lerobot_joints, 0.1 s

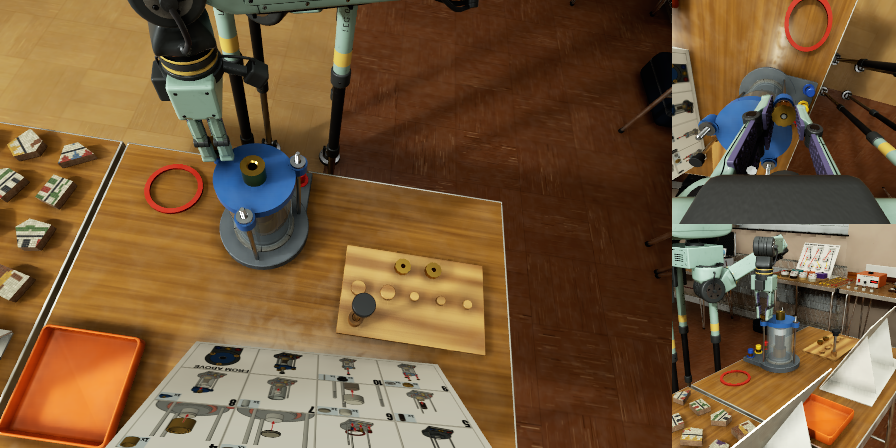R joints -68 114 65 128 55 93 -169, 545 -35 986, 0 0 -100, -98 -20 0, 28. Torso joints 613. Base. Camera 883 134 1457, -43 4 -90, -8 99 8
{"j1.pos": -67.6, "j2.pos": 114.4, "j3.pos": 64.7, "j4.pos": 128.2, "j5.pos": 55.5, "j6.pos": 92.8, "j7.pos": -168.6, "grip.pos": 23, "t1.pos": 612.6, "forward.pos": 0.0, "left.pos": 0.0, "turn_left.pos": 0.0}

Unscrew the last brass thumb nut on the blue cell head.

{"j1.pos": -67.7, "j2.pos": 114.4, "j3.pos": 64.6, "j4.pos": 128.4, "j5.pos": 55.5, "j6.pos": 92.8, "j7.pos": -168.6, "grip.pos": 35, "t1.pos": 612.8, "forward.pos": -0.1, "left.pos": 0.1, "turn_left.pos": 0.0}
